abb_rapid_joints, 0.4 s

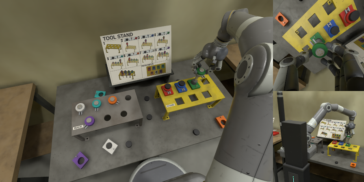R joints 28 39 -9 71 -16 83 -110, 610 -358 280, 1 3 -100, 67 74 3, 42, tips 0 -30 175, 30 30 178, 0 35 178, -30 19 175. Torso joints 756. Base. Camera 222 151 839, 52 -14 -84, -27 -96 0
MoveAbsJ [28.1,39.4,-9.3,71.3,-15.8,83.1,-110.0], vmax, fine, tool0;
g_MoveTo 42.1;
Set_thumb [0.0,-30.4,175.2];
Set_index [30.3,30.3,177.9];
Set_middle [0.0,35.0,178.3];
Set_ring [-30.3,19.1,175.0];
Set_torso [756.2];
Set_base [0.0,0.0,0.0];

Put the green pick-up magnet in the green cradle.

MoveAbsJ [28.2,39.9,-9.2,72.0,-15.3,81.6,-109.5], vmax, fine, tool0;
g_MoveTo 27.6;
Set_thumb [0.0,-12.3,169.2];
Set_index [30.3,18.0,174.6];
Set_middle [0.0,16.1,173.3];
Set_ring [-30.3,19.7,175.0];
